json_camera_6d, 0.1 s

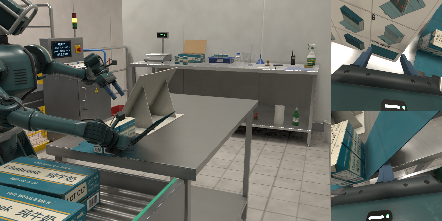R -128 135 1285, 45 32 83, 86 11 -50, 0. L -229 -74 1700, 61 79 -1, -30 22 -93, 78. Base. Camera 471, 0 -97 -23
{"right": {"position": [-0.128, 0.135, 1.285], "rotation": [0.251, -0.941, 0.227, 0.857, 0.107, -0.504], "gripper": 0.000}, "left": {"position": [-0.229, -0.074, 1.700], "rotation": [0.731, -0.570, -0.375, -0.304, 0.221, -0.927], "gripper": 0.078}, "base": [0.000, 0.000, 0.000]}

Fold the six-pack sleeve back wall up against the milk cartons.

{"right": {"position": [-0.134, 0.128, 1.287], "rotation": [0.252, -0.941, 0.226, 0.858, 0.109, -0.502], "gripper": 0.001}, "left": {"position": [-0.229, -0.074, 1.700], "rotation": [0.731, -0.570, -0.375, -0.304, 0.219, -0.927], "gripper": 0.078}, "base": [0.000, 0.000, 0.000]}
